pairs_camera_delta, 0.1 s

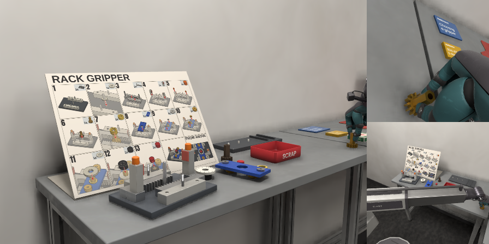R 582 51 1165, 0 99 16, -3 -16 99, 0, tips 15 35 122, 17 60 122, 7 31 72, -8 28 66, -17 31 57. Camera 280, -1 -99 -16

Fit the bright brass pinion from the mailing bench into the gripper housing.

position x=-1 y=-4 z=-1 grip=+1 thumb thumb_x=+7 thumb_y=+32 thumb_z=-17 index index_x=+5 index_y=-31 index_z=-14 middle middle_x=+0 middle_y=+0 middle_z=-1 ring ring_x=+0 ring_y=+0 ring_z=-2 little little_x=+1 little_y=-1 little_z=+1
